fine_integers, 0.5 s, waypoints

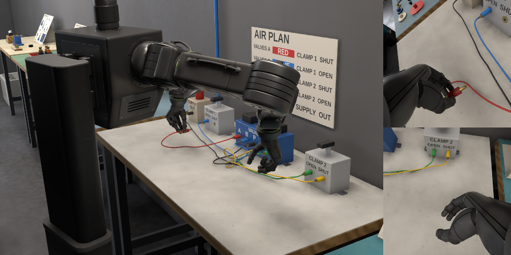R 313 -279 151, -27 61 -75, 62 -48 -62, 24, tips 13 21 105, 20 58 106, 6 58 105, -8 34 56, -18 33 50. L 502 253 85, 2 -37 -93, -9 -92 37, 8, tips 13 -30 103, 20 -52 105, 5 -51 105, -8 -36 47, -18 -35 43. Base. Camera -638 -1108 688, 62 72 -32, 74 -67 -5
31348,-27938,15104,-22254,-9353,211,2434,1261,2103,10454,1997,5787,10552,555,5806,10508,-801,3418,5564,-1808,3267,5017,50247,25260,8507,27559,-1199,455,823,1279,-3047,10333,1997,-5191,10531,493,-5070,10493,-810,-3632,4692,-1840,-3536,4283,0,0,0

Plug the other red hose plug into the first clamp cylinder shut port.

31123,-28070,15146,-22241,-9366,168,2448,1257,2112,10454,1956,5836,10570,572,5782,10541,-801,3420,5578,-1780,3290,4966,50025,25142,8669,27576,-1213,498,0,1325,-3817,10090,1930,-4733,10405,481,-4756,10293,-816,-3650,4681,-1817,-3540,4290,3828,2984,-2
